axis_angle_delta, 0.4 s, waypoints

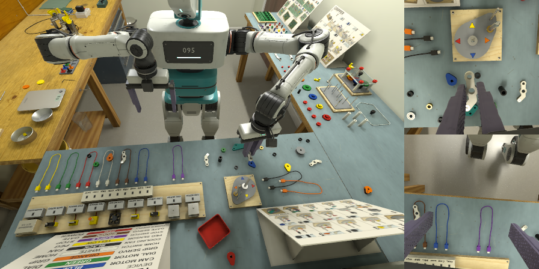R 349 -129 253, 0 0 -100, 0 100 0, 128. L 510 232 171, 0 0 -100, 19 -98 0, 19. Base. Camera 865 25 782, -59 4 -81, 3 100 2

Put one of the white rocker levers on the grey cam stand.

right position: 0.0 0.0 0.0
left position: 11.4 -4.2 -1.8; rotation: 0.02 -0.04 -1.00 5.4; gripper: 0.0
base: 0.0 0.0 0.0
